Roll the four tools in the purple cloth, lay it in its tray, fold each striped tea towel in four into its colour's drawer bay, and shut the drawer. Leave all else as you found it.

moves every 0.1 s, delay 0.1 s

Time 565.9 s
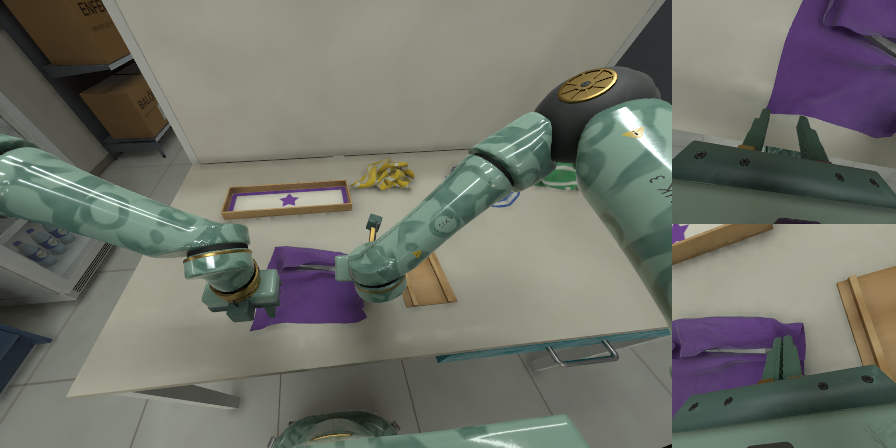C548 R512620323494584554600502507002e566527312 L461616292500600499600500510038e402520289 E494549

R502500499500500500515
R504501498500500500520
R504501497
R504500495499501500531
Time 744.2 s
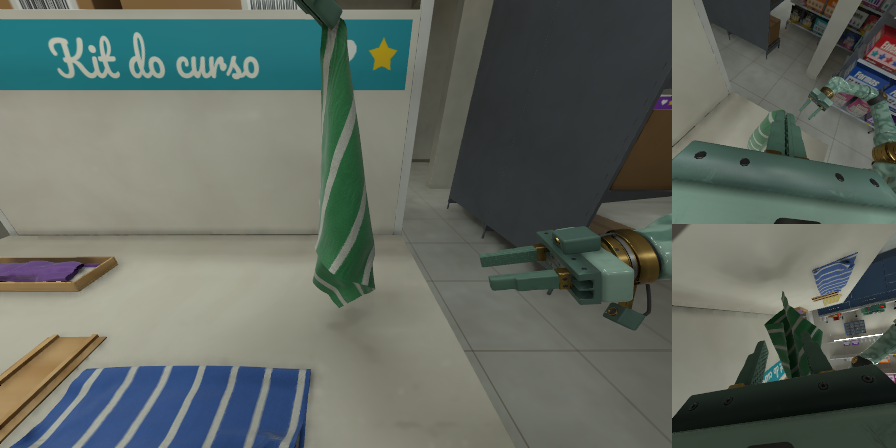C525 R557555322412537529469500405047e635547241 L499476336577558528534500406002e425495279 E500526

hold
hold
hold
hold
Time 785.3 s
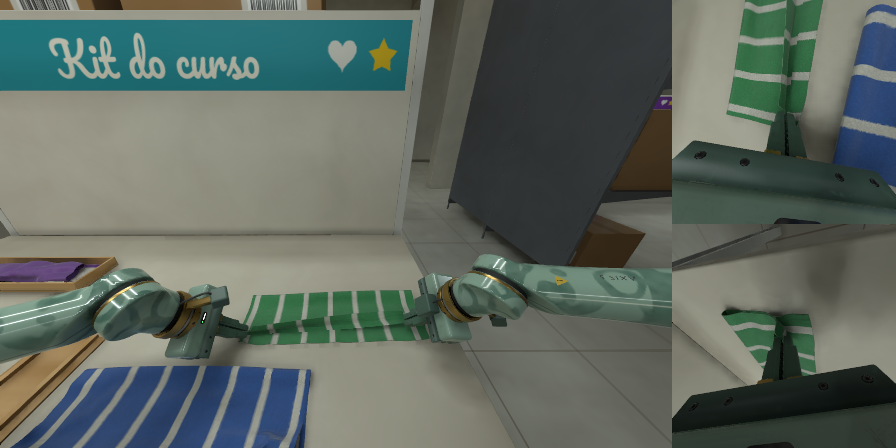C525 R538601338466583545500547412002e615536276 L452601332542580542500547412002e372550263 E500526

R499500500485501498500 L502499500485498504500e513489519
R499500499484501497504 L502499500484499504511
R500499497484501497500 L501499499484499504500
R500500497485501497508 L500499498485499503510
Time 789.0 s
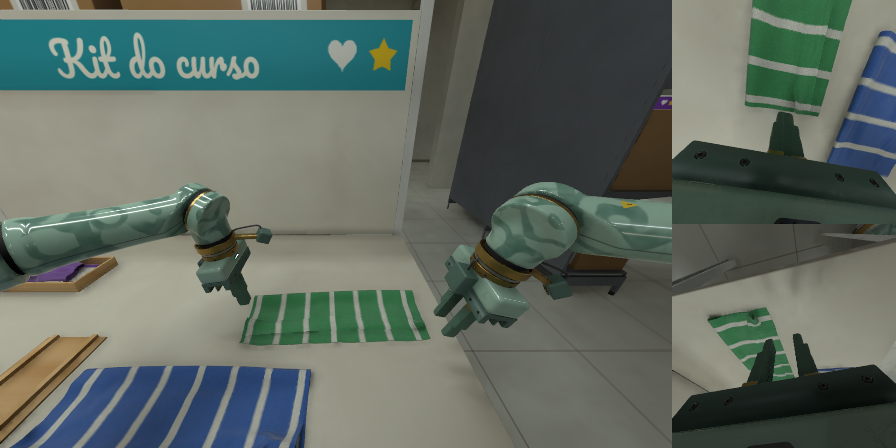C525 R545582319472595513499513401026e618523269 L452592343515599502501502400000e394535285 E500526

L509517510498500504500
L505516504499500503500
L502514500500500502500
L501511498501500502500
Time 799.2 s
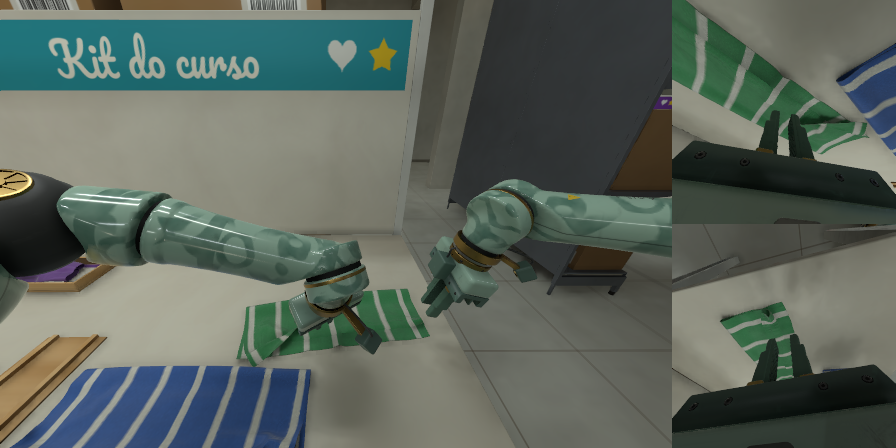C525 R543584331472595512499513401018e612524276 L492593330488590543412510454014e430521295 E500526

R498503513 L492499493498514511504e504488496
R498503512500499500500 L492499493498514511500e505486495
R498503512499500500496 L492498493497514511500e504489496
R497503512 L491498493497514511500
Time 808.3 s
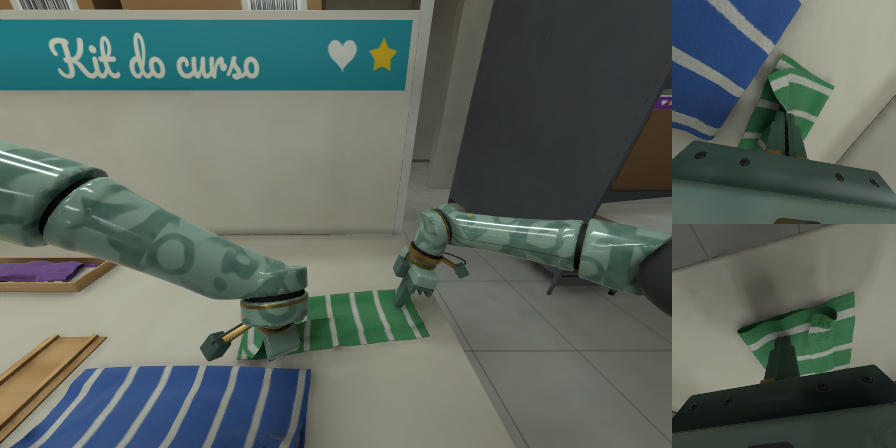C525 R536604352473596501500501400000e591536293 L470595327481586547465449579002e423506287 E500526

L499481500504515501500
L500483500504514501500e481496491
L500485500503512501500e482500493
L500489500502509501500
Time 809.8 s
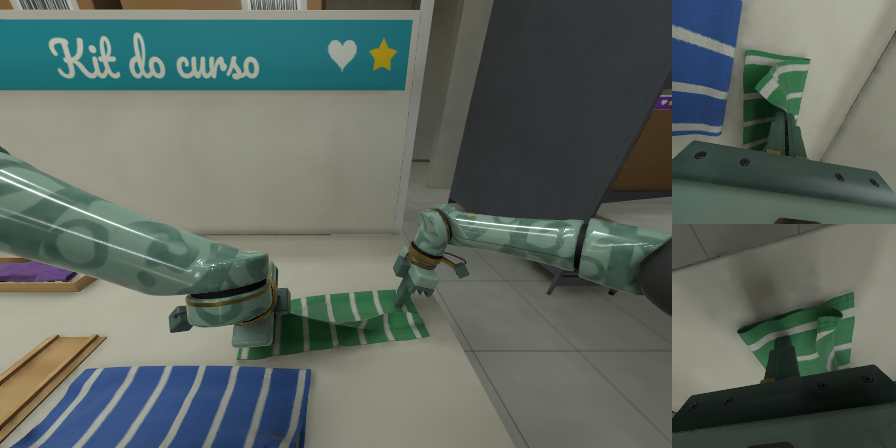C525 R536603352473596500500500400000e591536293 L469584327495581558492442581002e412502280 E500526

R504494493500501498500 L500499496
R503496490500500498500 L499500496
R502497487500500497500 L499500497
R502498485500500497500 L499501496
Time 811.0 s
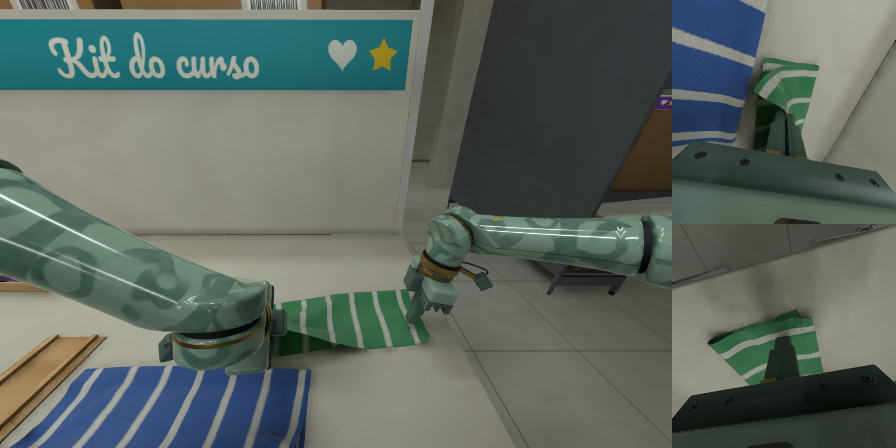C525 R539600336478598501500501400000e602530286 L468589322494580560491440579002e414503282 E500526

R502501487 L500509496
R501503488 L500510498501499500500
R500503490 L501512500502499500500
R500503492 L502513501
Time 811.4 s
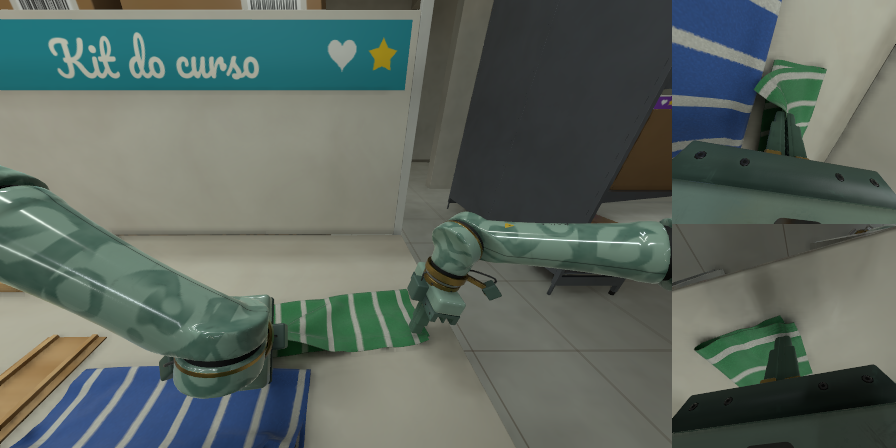C525 R540601331478598500500500400000e604530284 L468593321493579561490439578002e415505284 E500526

R501503493 L503514501502500500500
L503513502502499500500
R500500497 L503512502
L502508501
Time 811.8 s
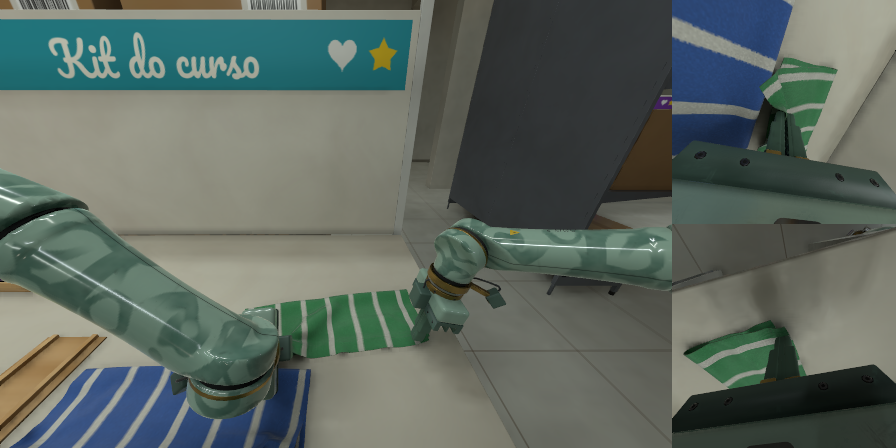C525 R540602329478598500500500400000e605531283 L469599322492577563490437577002e419509288 E500526

L501505501501500500500
R500500499
R500500499
hold
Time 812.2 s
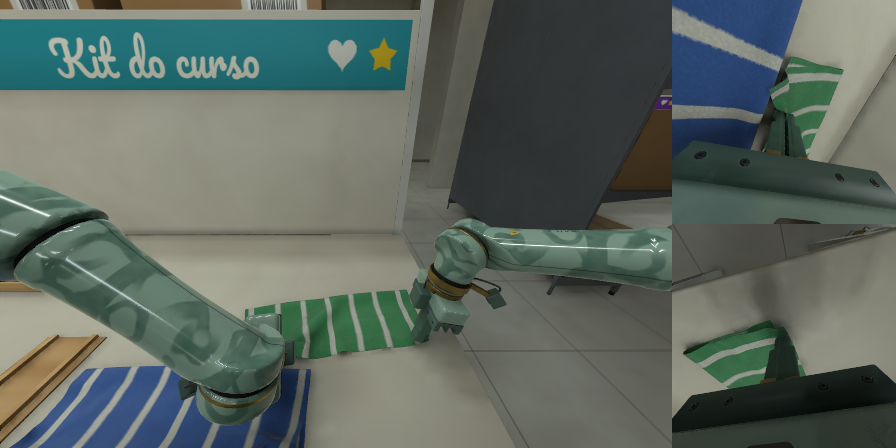C525 R540602328478598500500500400000e605531283 L470602322491577563489436576002e421511289 E500526

hold
R500495499 L500499499500500500514
R500491499500499500514
R500487498500499499506 L500498499
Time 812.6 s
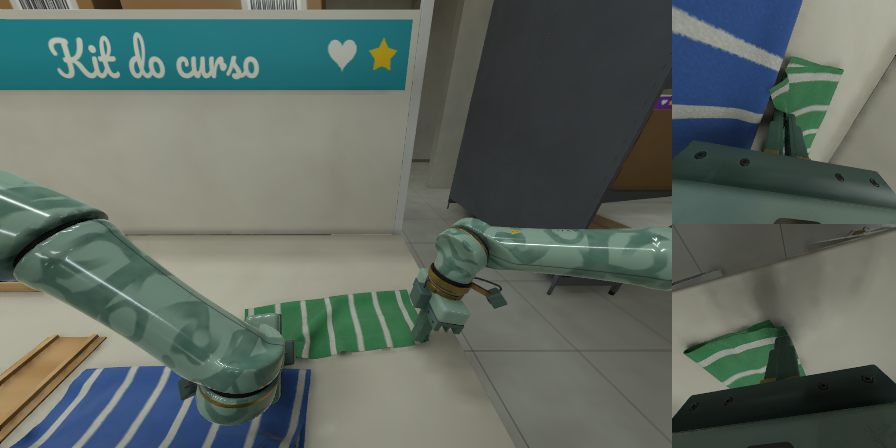C525 R540601328478598500500500400003e606531283 L470601322491577563489436576015e421511289 E500526

R500485498500499499493 L500497499
R500485499501498500500 L500496497
R500486499501497500505 L500494494500500500503
R499487499501497500500 L501492492
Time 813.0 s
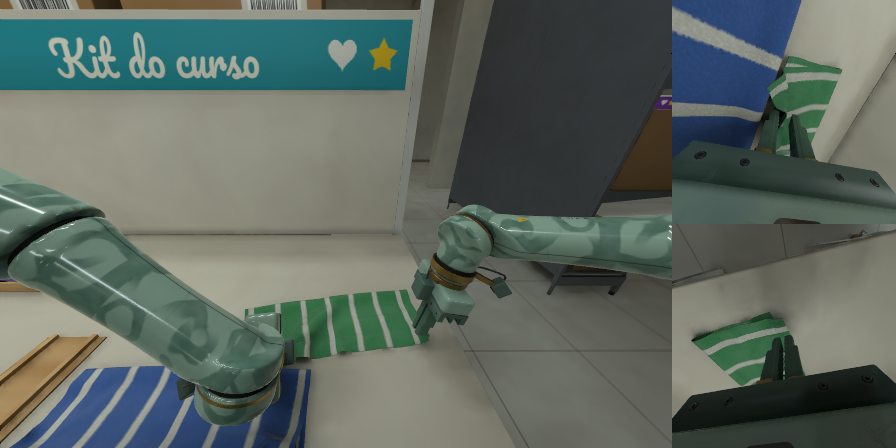C525 R540595328479598500503501400008e606527282 L470600321491577563489436576019e421510288 E500526

R498489500501496499503 L502490490
R498490500501495499500 L502489490
R498490500502494500504 L501487490
R498489500502493500500 L496486491499501500500
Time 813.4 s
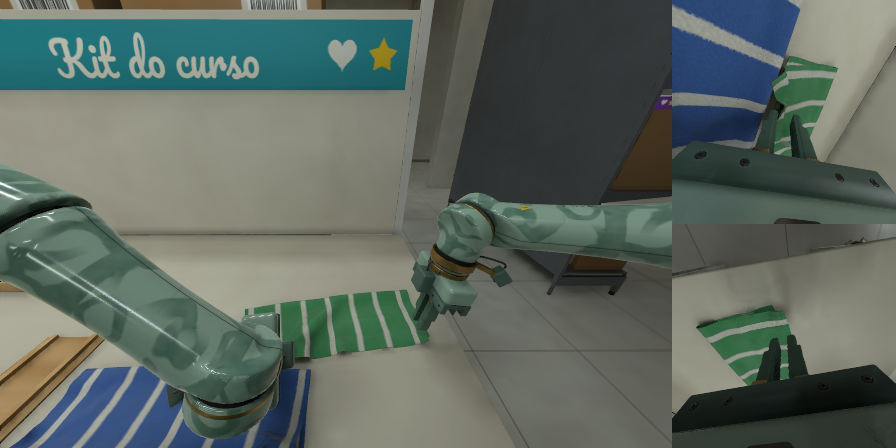C525 R539591328480598501509502400015e605525282 L471596318492577563489436576019e421507287 E500526

R497489500502491499504 L492484493498501499504e485488487
R495490500503490499500 L486482493497502498500
R495490500503490499504 L480480492496503498500e459495478
R495491500503490499500 L475480492495504498500e447507476
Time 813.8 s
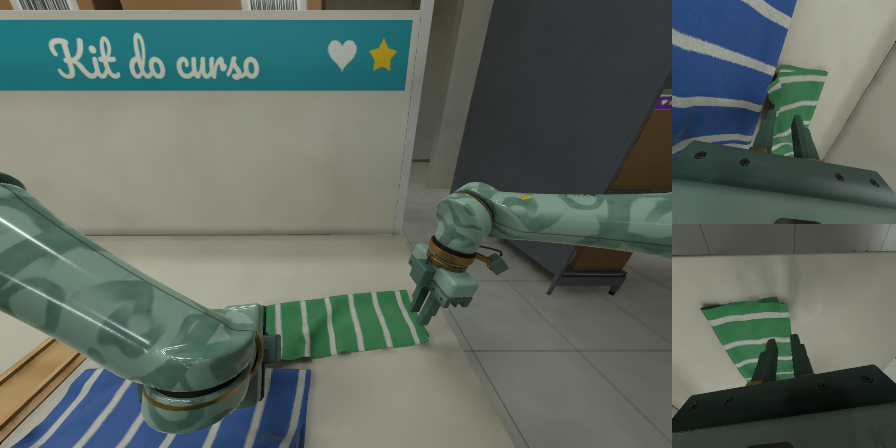C525 R538586328481598502524507403023e603522282 L465588314495580560490439579023e409502279 E500526

R495491501503489499504 L473481494494504498503e444515474
R495491501503489500500 L472483497494503499500e449522475
R496491501503489500504 L472486498495502500503e455524476
R496491501503489499500 L471489500496502500500e462525476
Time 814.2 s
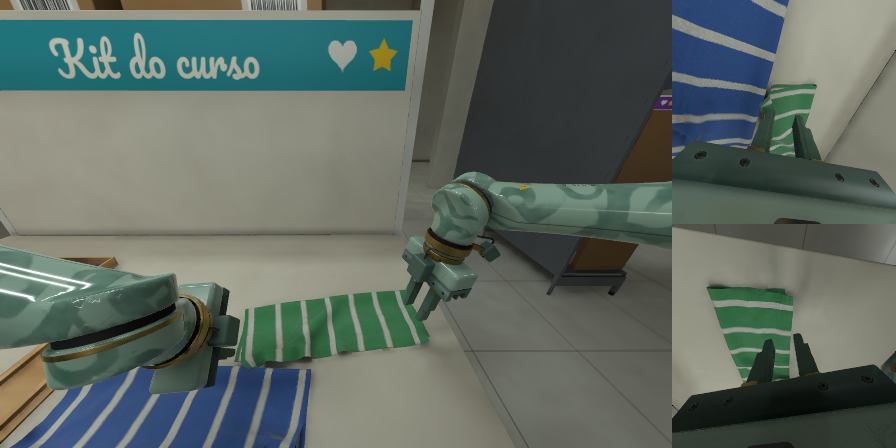C525 R536583329481598503539510409031e602521282 L453581312500584554493446584029e387511268 E500526

R496491500503489499504 L468491501497502501503e467524475
R496493500503490499500 L465492501498502502500e469525473
R496494501503490499500 L463493502498502502504e472524471
R496494501502491499500 L461494503498501501500e475524469
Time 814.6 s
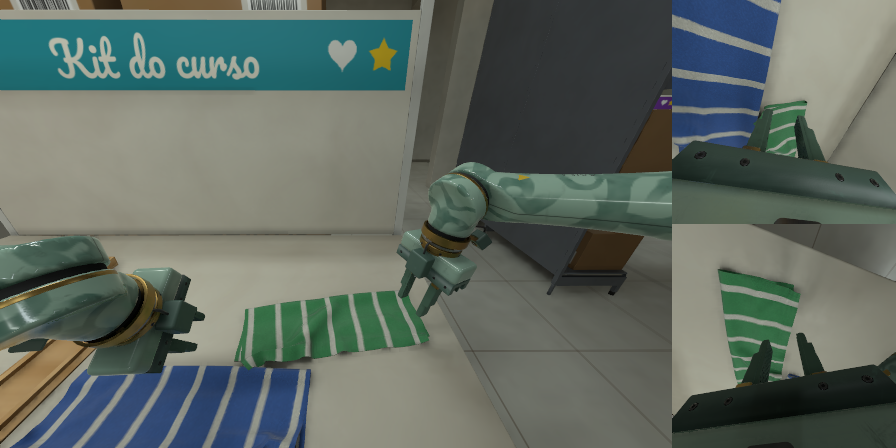C525 R534580329482598504553514416035e600519283 L439577313500586551497450586036e373521256 E500526

R497494500502492499504 L460494503498501501503e479524470
R497496500502493499500 L464495502498502502500
R498496500502495500500 L469495502
R499498500501497500500 L477497501499501501500
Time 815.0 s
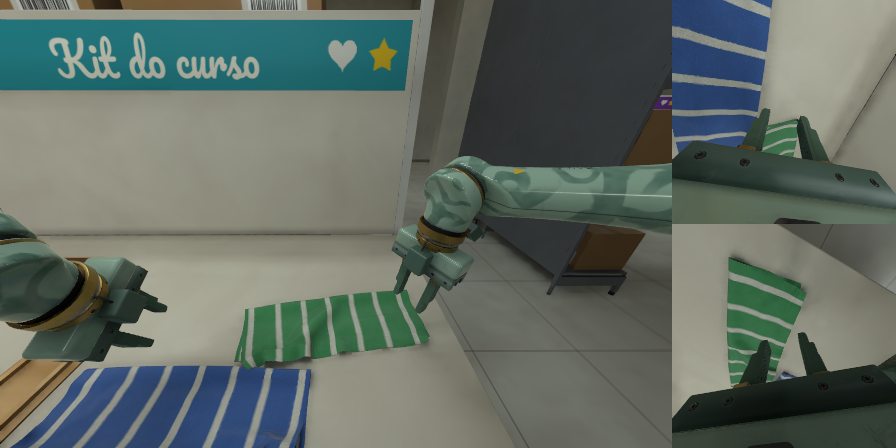C525 R533578330483598505561515422039e600518283 L425576314501588548499452588039e367529247 E500526

R500499500500498500500 L485497501
L493498500
R500500499500499500504 L498499500500500501504
hold
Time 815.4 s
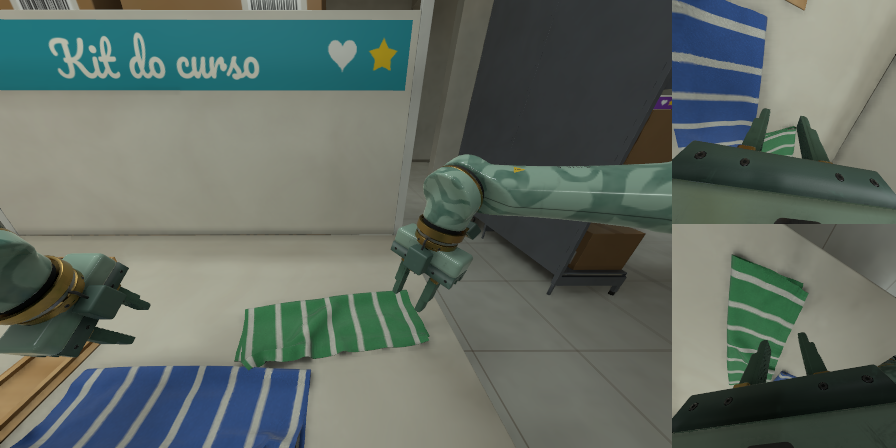C525 R533578330482598505563515424039e599518283 L420575314501588548500452588040e364532242 E500526

R500499499500500500497 L500499500500500500497
hold
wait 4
L501500499
hold
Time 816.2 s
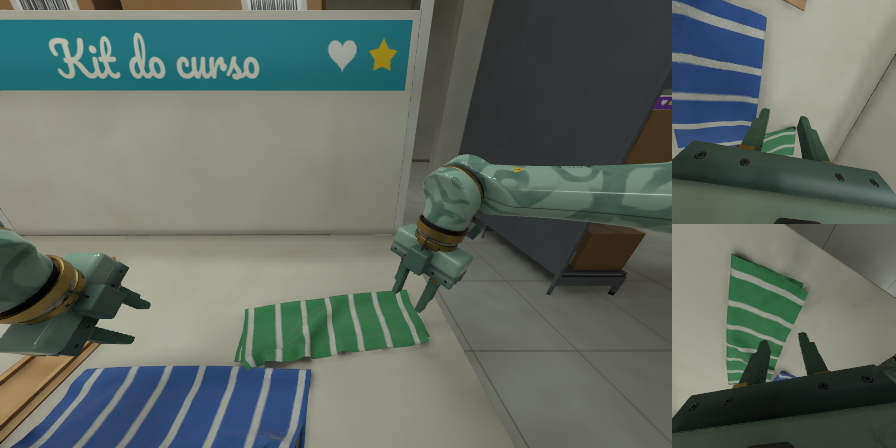C525 R533578330482598505563515424040e599518283 L420575315500588547500453588040e365532242 E500526

hold
L500499500
hold
R499500500
R495501501501497499500
R489502502501493498505
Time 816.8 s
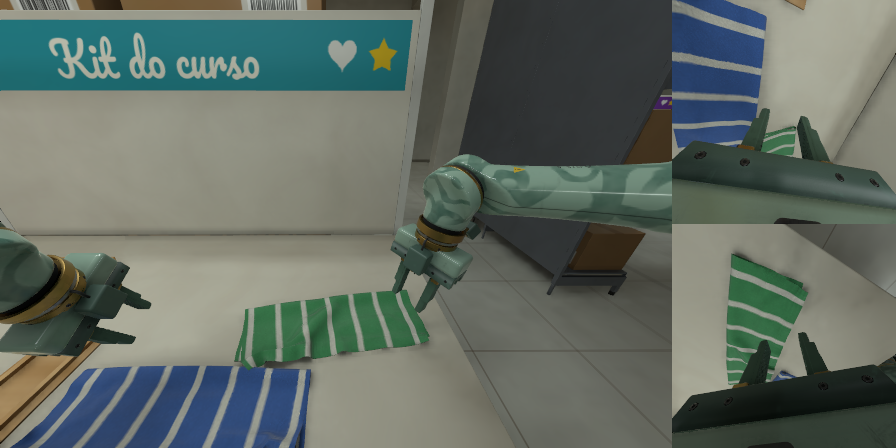C525 R533578330482598505563515424040e599518283 L420575315500588547500453588040e365532242 E500526

R484504503501489497500
R480506504501487497500
R478508505502485497500
R476509506502483496500
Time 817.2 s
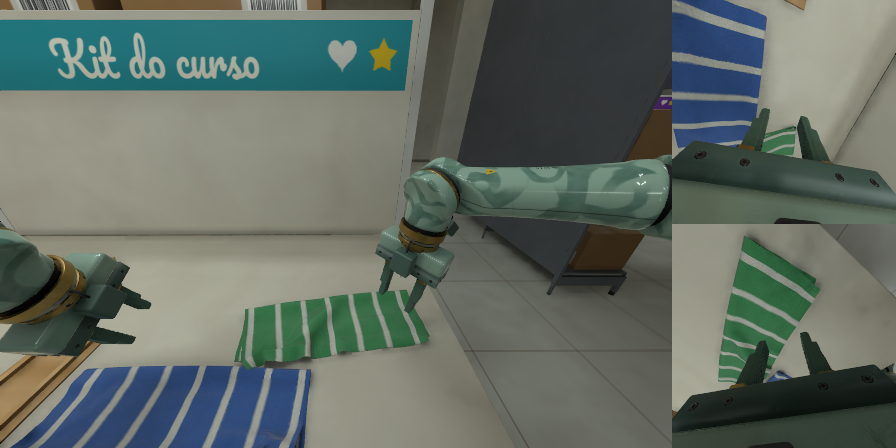C525 R525580332486599504576513436045e590518288 L420575315500588547500453588040e365532242 E500526

R475509506502482496500
R474509505501482496500
R476509505501483497500
R478510505501484497500
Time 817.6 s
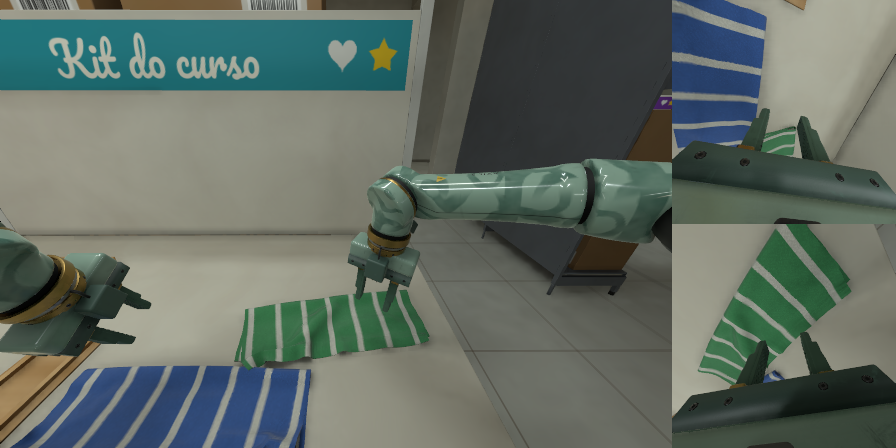C525 R516584334490600503589510456045e580519292 L420575315500588547500453588040e365532242 E500526

R481510505501483497500
R482510505501483497500
R482510505501482497500
R481511505500482497500
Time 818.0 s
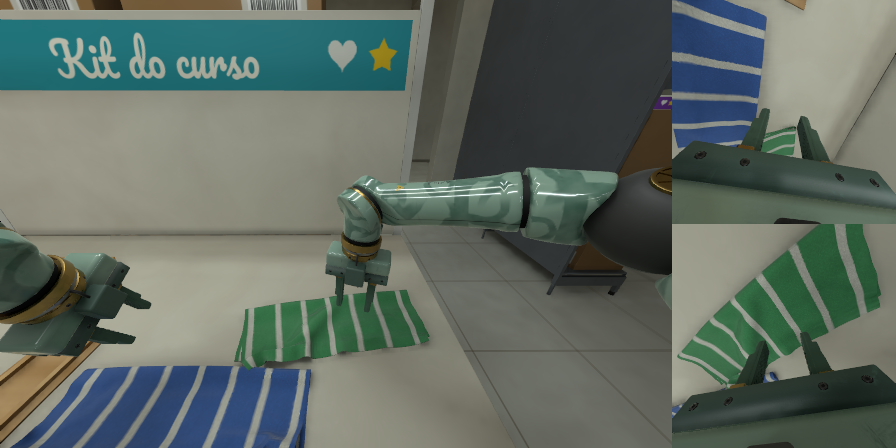C525 R507589336495600501598506479045e569521295 L420575315500588547500453588040e365532242 E500526

R482512505500483497500
R485512504500485498500
R489512503500489498500
R493511502500492499500
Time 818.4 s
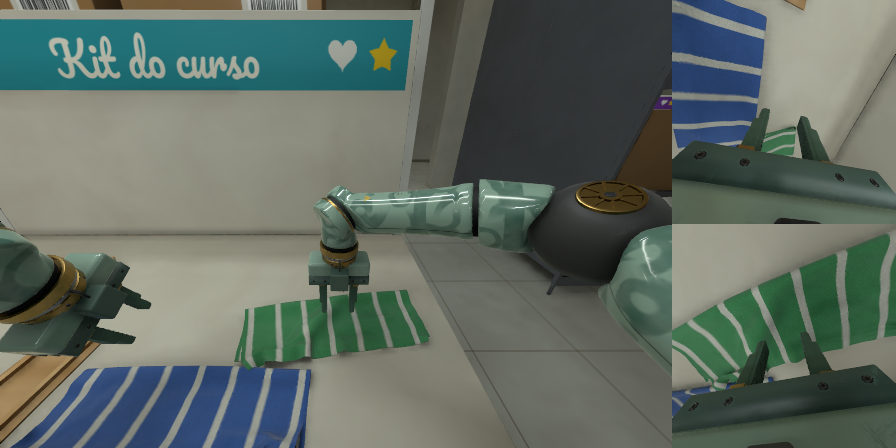C525 R500594339499600500600501504045e558525297 L420575315500588547500453588040e365532242 E500526

R497511501
R499512500501499500500
R500512500
R500511500
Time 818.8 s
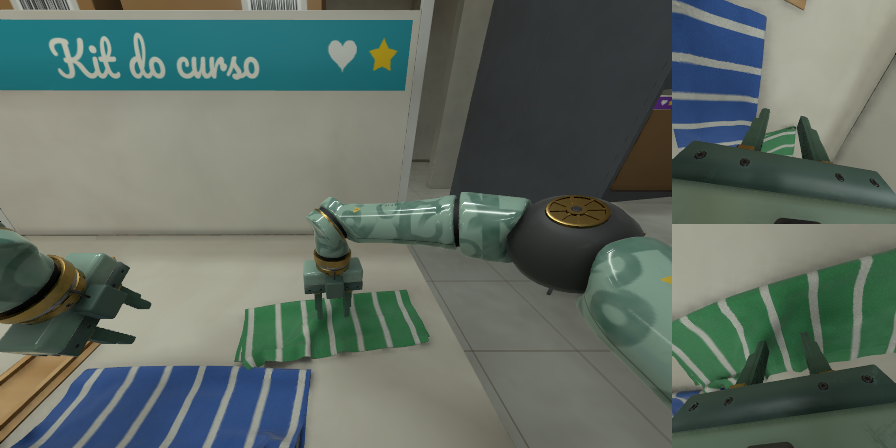C525 R498600339500600500599500511045e555529298 L420575315500588547500453588040e365532242 E500526

R501508500
R501505500
R500502499
hold
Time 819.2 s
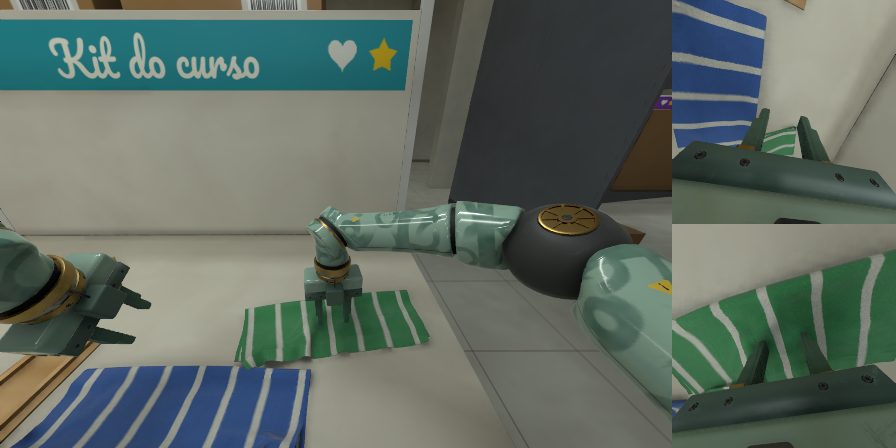C525 R498603340500600500599500511045e555530298 L420575315500588547500453588040e365532242 E500526

hold
hold
R500500500
R500502500
R500503500
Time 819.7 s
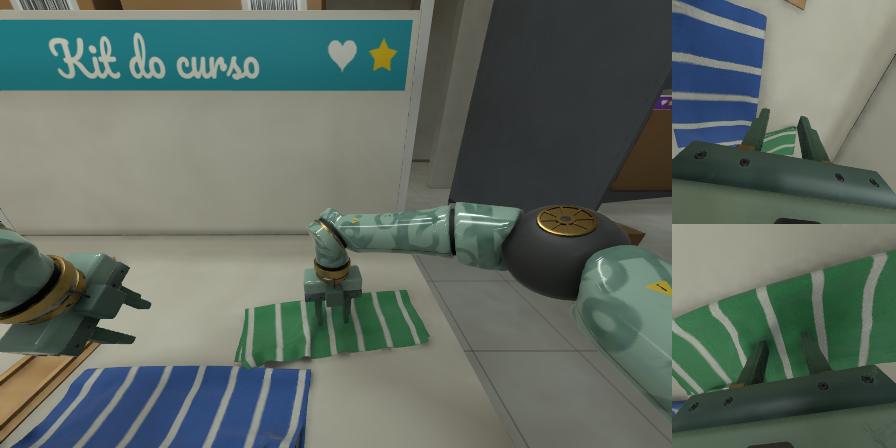C525 R498604340500600500599500511045e555531298 L420575315500588547500453588040e365532242 E500526

R501503499
R501503499
R500503499
R500504500500500500494
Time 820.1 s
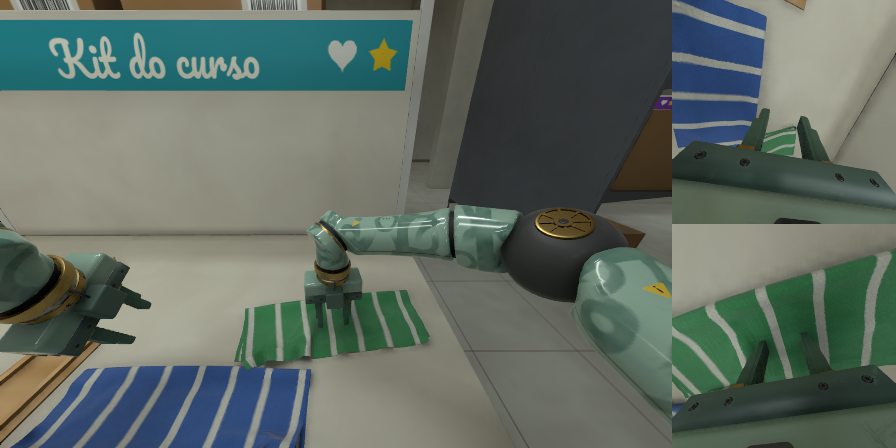C525 R498605340500600500599500511045e555531299 L420575315500588547500453588040e365532242 E500526

hold
R500503499
hold
R500503499500500500494
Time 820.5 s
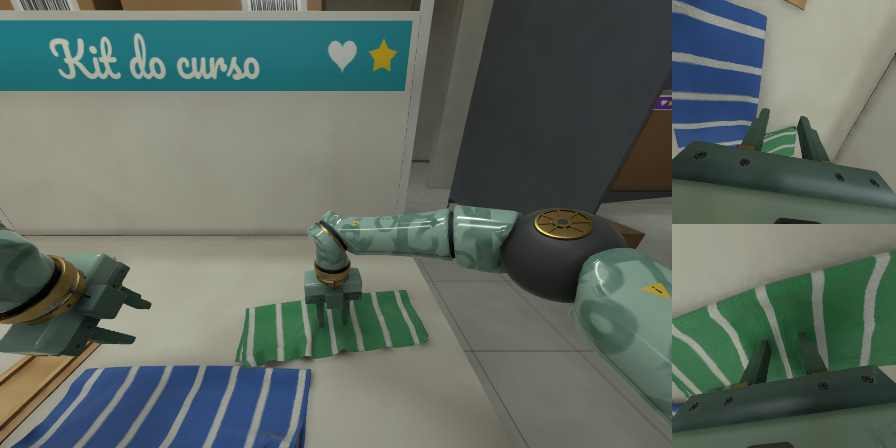C525 R498605340500600501599500511039e555532299 L420575315500588547500453588040e365532242 E500526

hold
hold
hold
R501503500500500500494
hold
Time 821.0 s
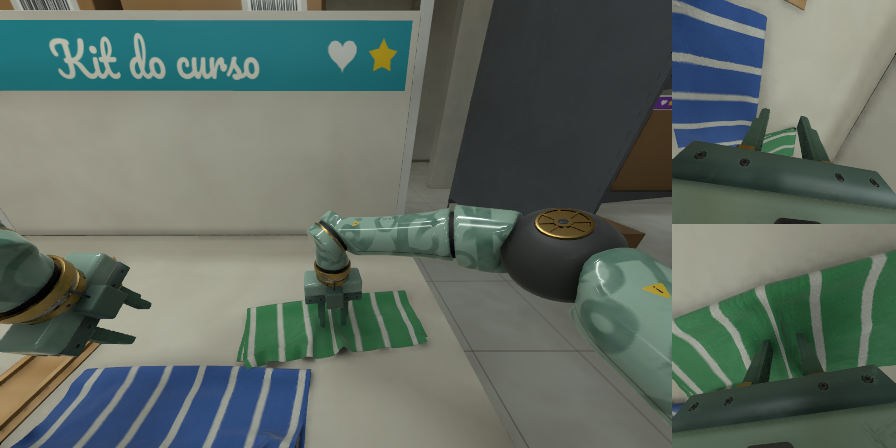C525 R498605340500600501599500511028e555531299 L420575315500588547500453588040e365532242 E500526

hold
hold
R500503499500500500494
hold
hold
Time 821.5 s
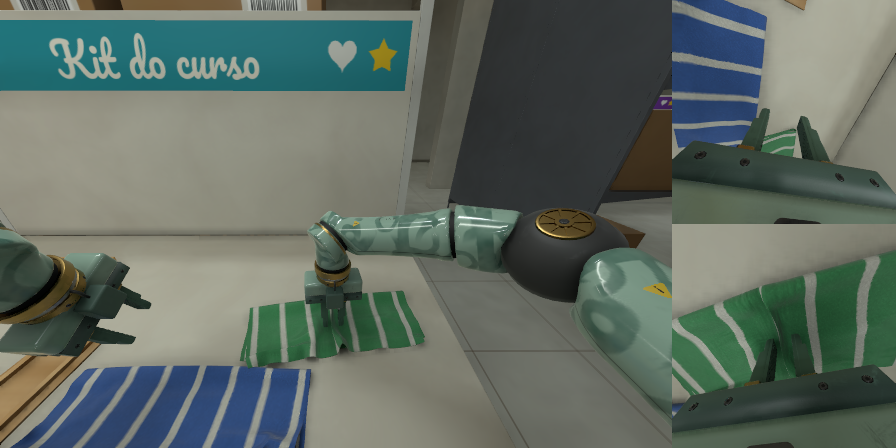C525 R498605340499600501599501511022e555531299 L420575315500588547500453588040e365532242 E500526

hold
R500503500499500500494
hold
hold
hold
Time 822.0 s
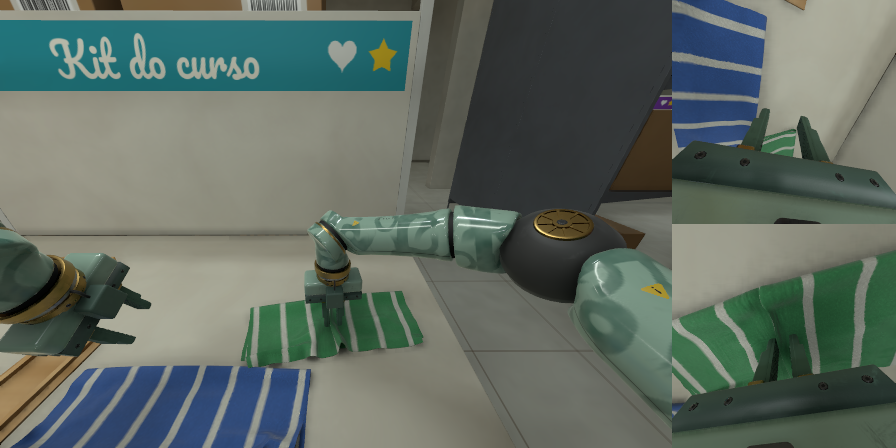C525 R498605340499600500599501511017e555532299 L420575315500588548500452588040e365532242 E500526

R500504499500500500494
R500503499
hold
hold
R500503499500500500495
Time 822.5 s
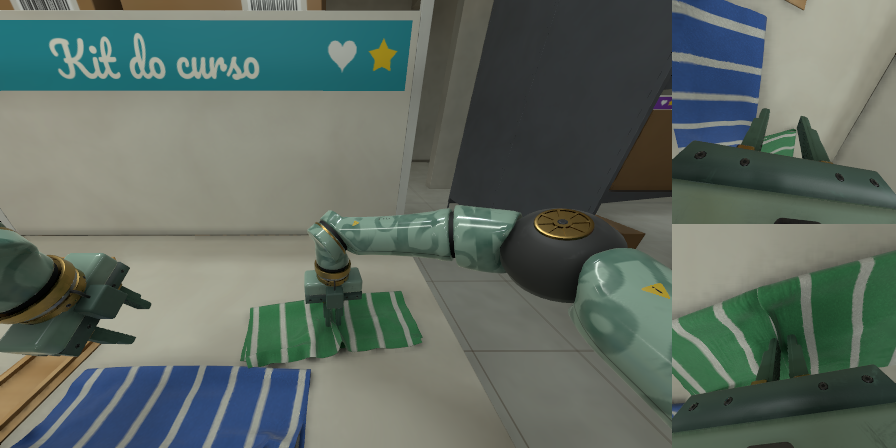C525 R498605340500600500599500511012e555532299 L420575315500588547500453588040e365532242 E500526

hold
hold
hold
hold
hold
hold
hold
hold
R500503499
hold
hold
hold
hold
hold
hold
hold
hold
hold
hold
hold
hold
hold
R500504499
hold
R500503499
hold
hold
hold
hold
hold
hold
hold
hold
hold
hold
R500504499
hold
R500503499
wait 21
R501498500
R501496499
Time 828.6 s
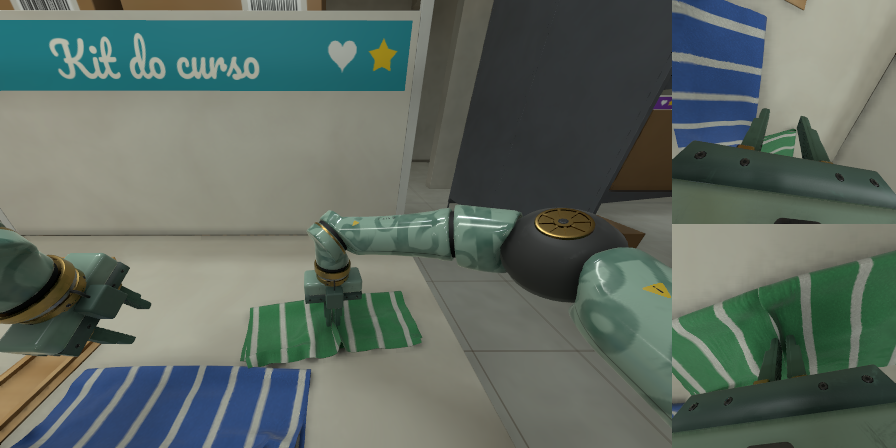C525 R498604340500600501599500511008e555531299 L420575315500588547500453588040e365532242 E500526

R501492500
R501487500
R500483500
R500482499
